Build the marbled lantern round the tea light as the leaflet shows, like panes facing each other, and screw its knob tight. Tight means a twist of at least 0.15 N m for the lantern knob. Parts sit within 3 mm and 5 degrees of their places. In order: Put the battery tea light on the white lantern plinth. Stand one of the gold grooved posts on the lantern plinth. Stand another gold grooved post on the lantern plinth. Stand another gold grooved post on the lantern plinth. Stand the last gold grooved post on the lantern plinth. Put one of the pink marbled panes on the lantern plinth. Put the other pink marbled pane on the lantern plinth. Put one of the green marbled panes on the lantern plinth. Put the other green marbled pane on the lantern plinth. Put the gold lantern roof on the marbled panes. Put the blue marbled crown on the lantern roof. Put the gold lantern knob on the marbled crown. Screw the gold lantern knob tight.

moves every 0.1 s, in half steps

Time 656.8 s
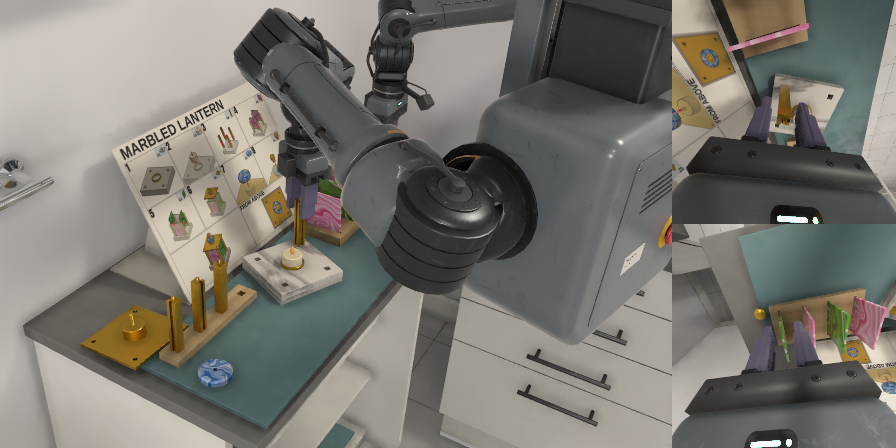C533 R536672589500600501451501413028e604582572 L496682542499600500560501420035e489582473

hold
hold
hold
L499472502
L495446497500498500500
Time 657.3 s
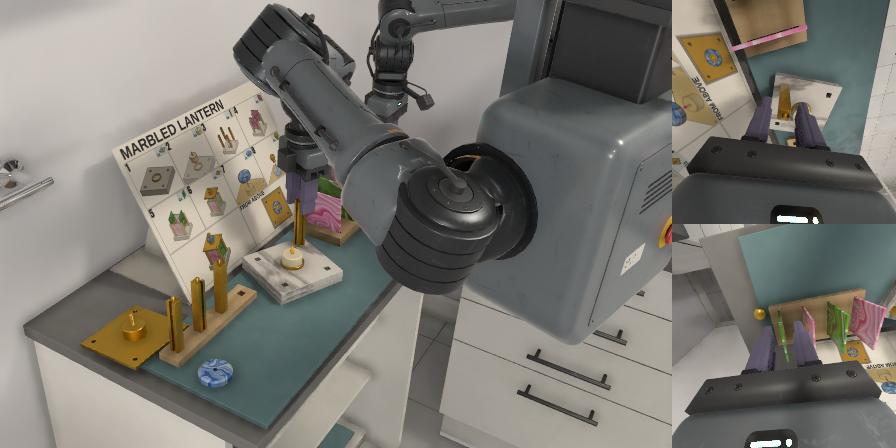C533 R536672589500600501451501413028e604582572 L496677542499600501560501420035e488581473

L481446473500494500500
L469460445498490499500
L458478425498486499500
L452496415500484500500
L447504412500482500500
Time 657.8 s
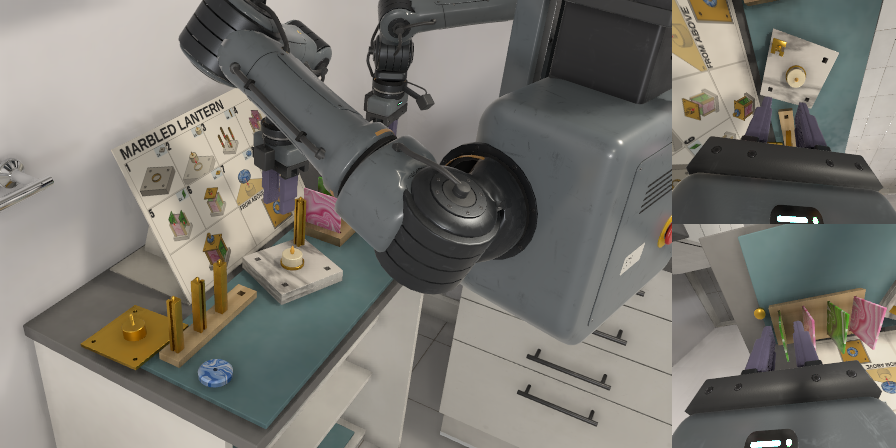C533 R536672589500600501451501413028e604582572 L485670524499600501569501428035e475572458

L446506414501482498500
L446506414501484498500
L445506411498484499500e455492421
L445508411498482499500
L447508412500482500500
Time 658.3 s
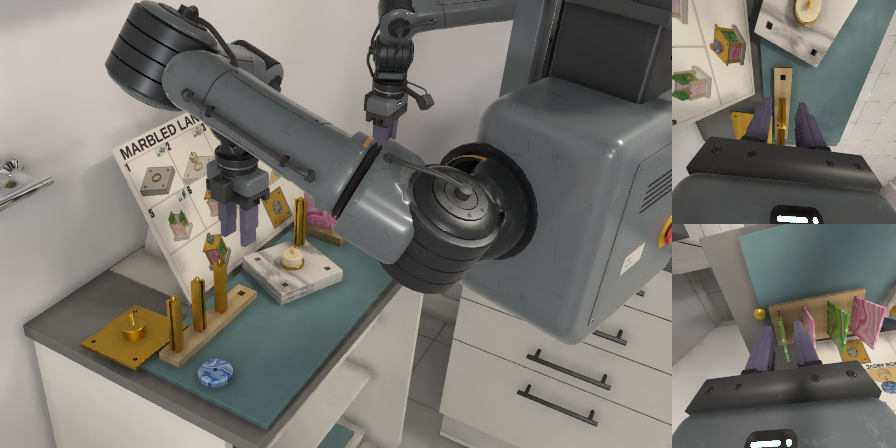C533 R536672589500600501451501413028e604582572 L470672499500600501581501441035e460571435

L447506407500484500500
L450504407498484499500
L457502422498486499500
L467500444500490500500
L482500471500494500500e498492471
